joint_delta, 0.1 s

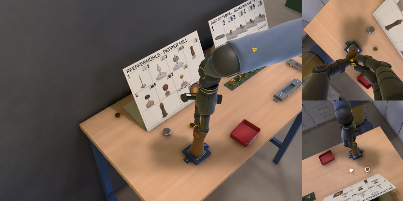R joints 152 31 -141 120 -55 37 -149, 639 -217 192, -1 1 -100, 72 -69 -1, 11, tips 0 -18 176, 15 17 177, -15 15 177. Torso joints 530. Base. Camera 237 337 1034, 53 -43 -73, -63 -77 -1

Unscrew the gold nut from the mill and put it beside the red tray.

R494504512498486501498489t500520491i500481492m500487494 B500500500
